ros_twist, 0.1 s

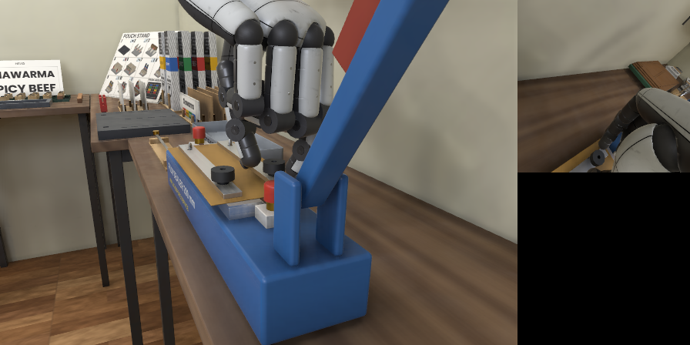R 569 -166 103, 1 1 -100, 50 -87 -1, 17, tips 22 39 177, 21 94 178, 9 61 105, -14 57 94, -30 55 85. Base. Camera 411 -507 205, 37 88 -31, 92 -39 0

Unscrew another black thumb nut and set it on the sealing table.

twist: {linear: {x: 0.003, y: -0.002, z: 0.000}, angular: {x: -0.05, y: -0.01, z: -1.16}}
gripper: {position: 0.017}
thumb: {thumb_x: 0.000, thumb_y: 0.000, thumb_z: 0.000}
index: {index_x: 0.000, index_y: 0.000, index_z: 0.000}
middle: {middle_x: 0.000, middle_y: 0.000, middle_z: 0.000}
ring: {ring_x: 0.000, ring_y: 0.000, ring_z: 0.000}
little: {little_x: 0.000, little_y: 0.000, little_z: 0.000}
cmd_vel: {linear: {x: 0.000, y: 0.000}, angular: {z: 0.00}}
